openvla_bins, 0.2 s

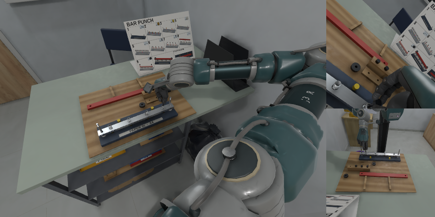R -1 -38 615, 4 65 76, -47 -66 59, 6, tips 14 37 125, 24 56 125, 6 58 126, -10 43 56, -22 42 51. Base. Camera 1348, 0 -65 -76

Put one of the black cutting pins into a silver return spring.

128 133 133 128 128 128 0 128 128 128 128 128 128 128 128 128 128 128 128 128 128 128 128 128 128
